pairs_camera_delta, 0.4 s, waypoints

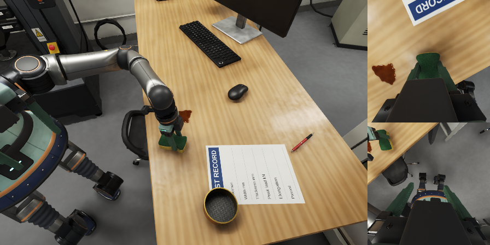R -298 46 388, 2 57 82, -49 72 -49, 80. L -25 70 710, 17 61 77, -31 78 -55, 43. Camera 647, -1 -57 -82

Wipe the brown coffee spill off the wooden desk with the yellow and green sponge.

R: position x=+0 y=+0 z=+0 | L: position x=+1 y=-9 z=-6 rotation rx=+0.4 ry=-0.7 rz=-0.7 grip=-2
